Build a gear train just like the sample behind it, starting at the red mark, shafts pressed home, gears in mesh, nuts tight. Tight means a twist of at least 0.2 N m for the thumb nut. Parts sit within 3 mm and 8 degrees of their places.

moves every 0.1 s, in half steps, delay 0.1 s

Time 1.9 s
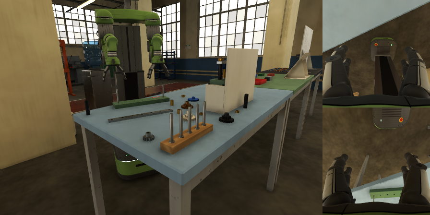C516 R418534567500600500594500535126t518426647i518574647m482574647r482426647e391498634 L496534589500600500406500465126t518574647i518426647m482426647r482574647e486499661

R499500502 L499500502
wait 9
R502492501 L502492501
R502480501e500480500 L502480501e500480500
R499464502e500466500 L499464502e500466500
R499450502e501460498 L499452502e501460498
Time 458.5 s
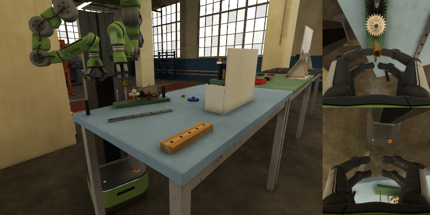C516 R397535540500600500579499561022t518481631i518519630m482519630r482481630e326496521 L447529493502600499541498409013t518516631i518487631m482489630r482511630e452492567

L499502504
L496506505
L498508503
L499508502m500499500r500501500
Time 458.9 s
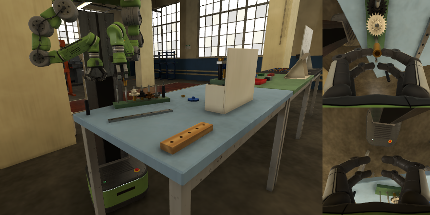C516 R397535540500600500579499561022t518481631i518519630m482519630r482481630e326496521 L447531494502600499541498409013t518516631i518487631m482490630r482510630e452493567

L500506503i500502499
L500504503t500499500
L500504503
L499504502t500498500i500503499
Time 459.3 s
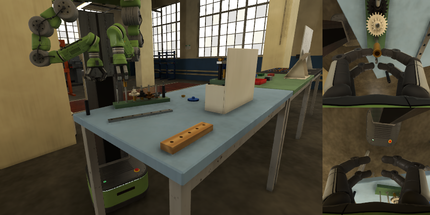C516 R397535540500600500579499561022t518481631i518519630m482519630r482481630e326496521 L447532494502600499541498409014t518516631i518487631m482489630r482511630e452494568

L499504502t500497499r500499500
L502504501
L502504501t500498499
L500506503t500499499
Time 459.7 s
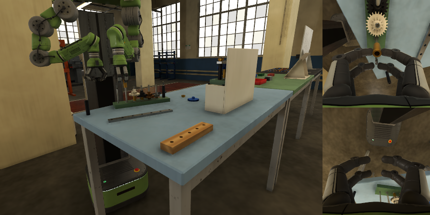C516 R397535540500600500579499561022t518481631i518519630m482519630r482481630e326496521 L447533494502600499541498409013t518516631i518486631m482489630r482510630e452495568

L500508503i500502498r500501500
L500510503i500502499
L500508503m500499500
hold
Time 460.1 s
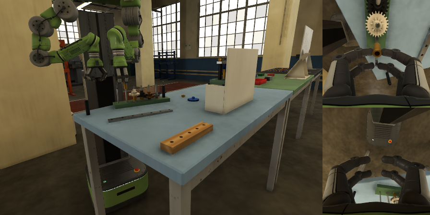C516 R397535540500600500579499561022t518481631i518519630m482519630r482481630e326496521 L447535494502600499541498409014t518516631i518486631m482488630r482511630e452496568

Lt500498499i500503499m500501500r500499500
Li500504498r500499499
Lt500496498m500503499r500498499
Lt500497499i500504498
Lm500501500
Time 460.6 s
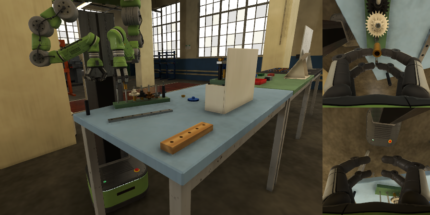C516 R397535540500600500579499561022t518481631i518519630m482519630r482481630e326496521 L447535494502600499541498409013t518515631i518487631m482490629r482510629e452496568

L503500502
Lt500498499i500503498m500499500r500501500
Li500503499m500499501r500501501
hold
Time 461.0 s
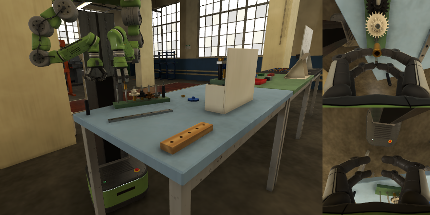C516 R397535540500600500579499561022t518481631i518519630m482519630r482481630e326496521 L447535494502600499541498409013t518516631i518487631m482490630r482510629e452496568

Lm500499501r500501501
Lt500499499i500503499m500499500
L499506502
L499514502
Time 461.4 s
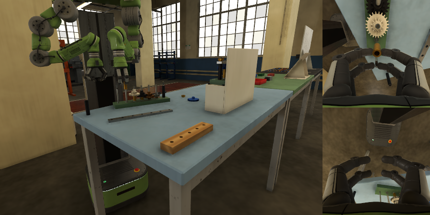C516 R397535540500600500579499561022t518481631i518519630m482519630r482481630e326496521 L447536494502600499541498409013t518516631i518486631m482489630r482511630e452496568

L500518503i500502499
L502518501
L502520501
L499520502
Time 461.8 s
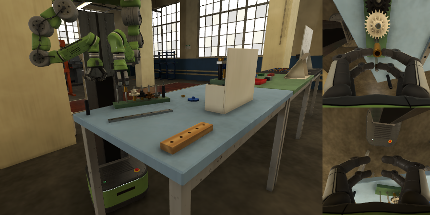C516 R397535540500600500579499561022t518481631i518519630m482519630r482481630e326496521 L447541494502600499541498409014t518516631i518487631m482489630r482511630e452499569

L499522502
L500526503
L500528503
L500528503
